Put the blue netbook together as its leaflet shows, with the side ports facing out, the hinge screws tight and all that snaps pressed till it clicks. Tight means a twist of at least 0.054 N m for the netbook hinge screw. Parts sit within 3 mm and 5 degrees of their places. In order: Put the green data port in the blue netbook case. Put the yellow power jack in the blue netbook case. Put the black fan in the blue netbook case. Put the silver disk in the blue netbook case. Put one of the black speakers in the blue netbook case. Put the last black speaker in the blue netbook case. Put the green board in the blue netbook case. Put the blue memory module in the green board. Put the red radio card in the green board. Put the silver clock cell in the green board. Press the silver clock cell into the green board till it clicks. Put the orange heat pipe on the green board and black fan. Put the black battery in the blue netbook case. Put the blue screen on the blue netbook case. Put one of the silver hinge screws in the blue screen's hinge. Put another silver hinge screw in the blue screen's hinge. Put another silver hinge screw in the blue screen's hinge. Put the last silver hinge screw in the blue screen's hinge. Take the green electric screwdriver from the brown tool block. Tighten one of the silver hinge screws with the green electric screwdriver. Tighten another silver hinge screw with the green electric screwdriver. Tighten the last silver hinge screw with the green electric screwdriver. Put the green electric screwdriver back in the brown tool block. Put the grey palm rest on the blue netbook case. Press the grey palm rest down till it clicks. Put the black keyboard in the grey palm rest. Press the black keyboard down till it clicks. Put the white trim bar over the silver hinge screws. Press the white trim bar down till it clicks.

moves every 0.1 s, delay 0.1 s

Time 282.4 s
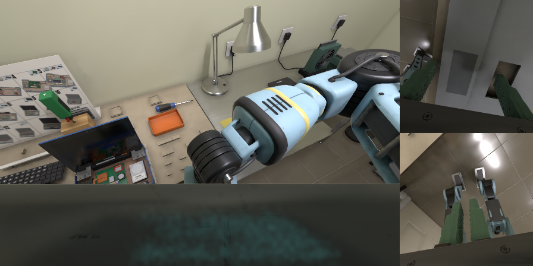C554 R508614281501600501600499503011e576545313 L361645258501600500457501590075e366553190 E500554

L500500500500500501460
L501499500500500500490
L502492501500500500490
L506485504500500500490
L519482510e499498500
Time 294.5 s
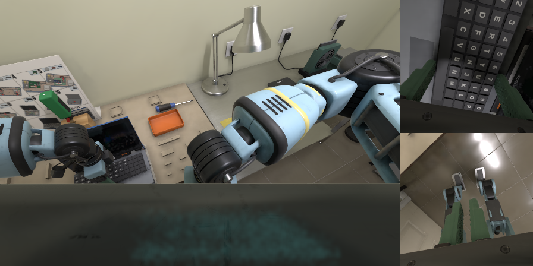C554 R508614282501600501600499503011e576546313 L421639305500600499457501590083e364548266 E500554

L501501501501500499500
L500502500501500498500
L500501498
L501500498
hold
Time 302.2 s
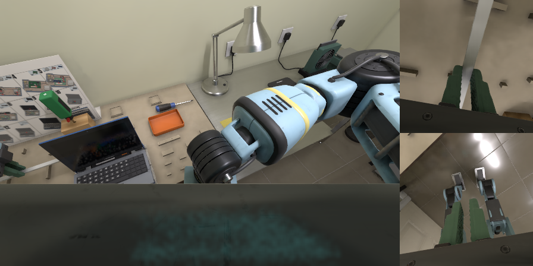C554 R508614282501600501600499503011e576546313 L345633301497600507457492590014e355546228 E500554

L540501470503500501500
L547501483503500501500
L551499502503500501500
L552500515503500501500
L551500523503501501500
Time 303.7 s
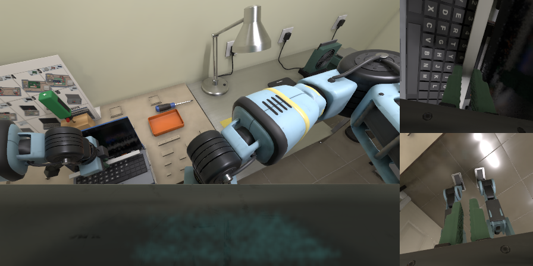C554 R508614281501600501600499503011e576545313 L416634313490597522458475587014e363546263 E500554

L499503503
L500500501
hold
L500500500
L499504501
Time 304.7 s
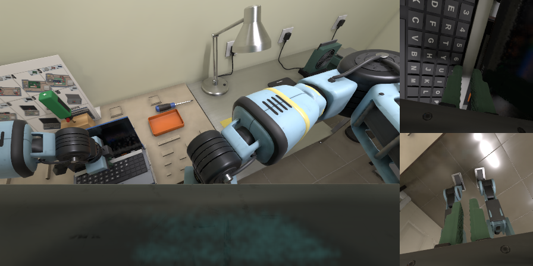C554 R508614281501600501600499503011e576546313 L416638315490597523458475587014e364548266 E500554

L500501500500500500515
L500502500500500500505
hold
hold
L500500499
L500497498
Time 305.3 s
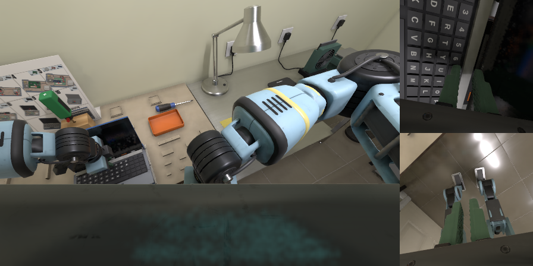C554 R508614281501600501600499503011e576546313 L416638316490597523458475587018e364548266 E500554

L501494498
L501492499
L500495499
L500498499
hold
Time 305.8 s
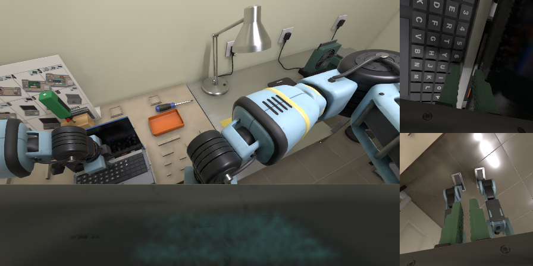C554 R508614281501600501600499503011e576545313 L416636315490597523458475587019e363547265 E500554

hold
L499501503502500501481
L498503505504500502500
L498505506504500502500
L498505506504501502500
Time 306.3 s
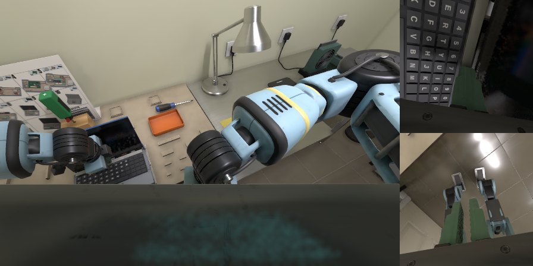C554 R508614281501600501600499503011e576545313 L415636316488596526458471586000e364548265 E500554

L499505504
L499505501
L500504498
L501502497
L501503497
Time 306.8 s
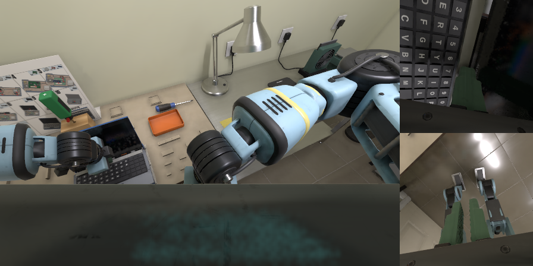C554 R508614281501600501600499503011e576545313 L415638317487595529460468586000e364549266 E500554

hold
hold
L500503499
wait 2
L501497498500499500530
L502490496499499500500e499494498
L504481492497500499500e497490495
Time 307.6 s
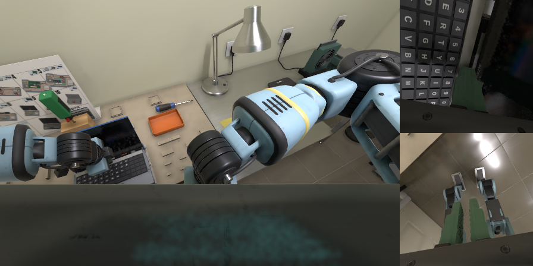C554 R508614281501600501600499503011e576546313 L415638316487595529459468586000e364549265 E500554

L506477487494500497500e495489491
L507479484492500496500e495491491
L507479486492500496500
L505485488493500497500
L504490492495500498500
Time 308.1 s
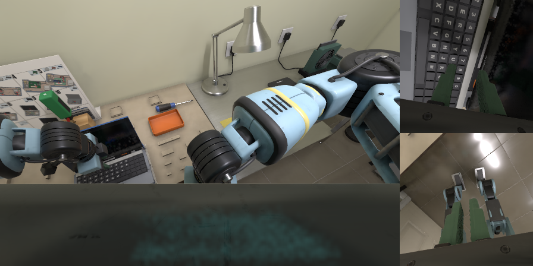C554 R508614282501600501600499503011e576546313 L418628310492598519458479588030e362544262 E500554

L502496496497500499500
hold
hold
hold
hold
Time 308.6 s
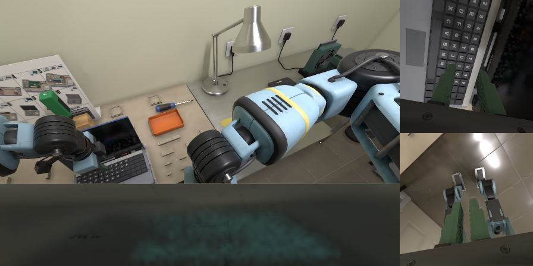C554 R508614282501600501600499503011e576546313 L419625308494599515458484589030e362544261 E500554

hold
hold
hold
hold
hold
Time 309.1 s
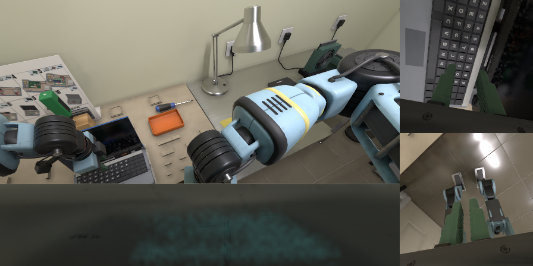C554 R508614282501600501600499503011e576546313 L419625308493599515458484589030e362544261 E500554

done
